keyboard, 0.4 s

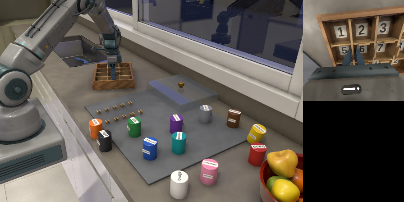R -194 524 1278, 0 100 0, -13 0 99, 16. Base. Camera 563, 0 46 89, 100 0 0

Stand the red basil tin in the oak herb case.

> d23 r61 s27 e7 j1 z5
